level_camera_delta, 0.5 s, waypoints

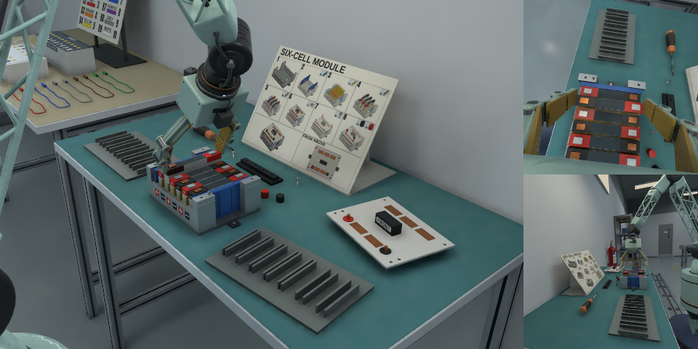R -163 559 1161, -31 87 39, 78 -1 62, 147. Camera 668, 0 46 89, 100 0 0

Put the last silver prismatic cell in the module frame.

R500510501500500500483
